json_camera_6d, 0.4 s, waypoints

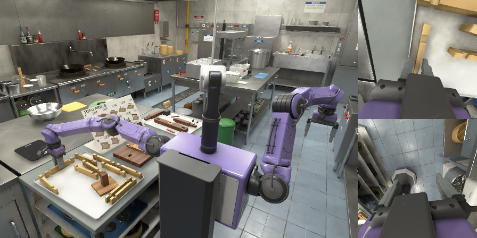R 670 83 1071, -2 91 42, 85 23 -47, 94. L -673 260 1252, -3 91 42, 87 23 -44, 26. Base. Camera 805, 2 -91 -42
{"right": {"position": [0.670, 0.083, 1.071], "rotation": [0.521, -0.346, 0.780, 0.853, 0.232, -0.467], "gripper": 0.094}, "left": {"position": [-0.673, 0.260, 1.252], "rotation": [0.494, -0.350, 0.796, 0.869, 0.226, -0.440], "gripper": 0.026}, "base": [0.000, 0.000, 0.000]}

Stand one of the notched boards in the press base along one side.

{"right": {"position": [0.670, 0.083, 1.070], "rotation": [0.521, -0.346, 0.780, 0.853, 0.232, -0.467], "gripper": 0.094}, "left": {"position": [-0.673, 0.258, 1.251], "rotation": [0.496, -0.351, 0.794, 0.868, 0.239, -0.436], "gripper": 0.000}, "base": [0.000, 0.000, 0.000]}
